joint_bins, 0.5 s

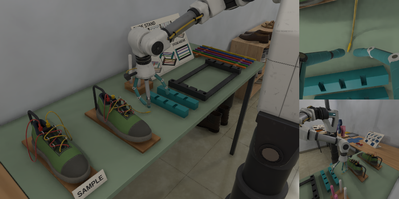R joints 76 41 -108 107 70 -75 118, 508 -190 849, -3 -11 -99, 70 -71 6, 79, tips 0 -16 200, 13 8 200, -93 53 196. Torso joints 477. Camera -10 487 1419, 51 -67 -54, -80 -61 1

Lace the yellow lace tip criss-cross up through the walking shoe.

125 120 133 118 134 116 162 115 128 128 128 128 128 128 128 128 128 128
